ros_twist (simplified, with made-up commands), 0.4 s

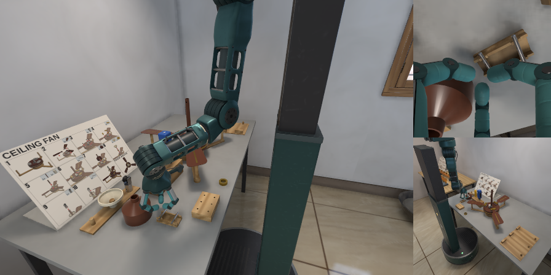R 272 194 764, 0 0 -100, -52 85 0, 16, tips 0 -18 136, 14 8 136, -14 8 136. Base. Camera -65 596 1249, 34 -85 -41, -93 -36 -3

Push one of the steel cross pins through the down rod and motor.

twist: {linear: {x: -0.004, y: -0.001, z: -0.057}, angular: {x: 0.00, y: 0.00, z: 0.00}}
gripper: {position: 0.016}
thumb: {thumb_x: 0.000, thumb_y: 0.003, thumb_z: -0.002}
index: {index_x: 0.001, index_y: 0.000, index_z: 0.002}
middle: {middle_x: -0.003, middle_y: 0.000, middle_z: 0.001}
cmd_vel: {linear: {x: 0.000, y: 0.000}, angular: {z: 0.000}}
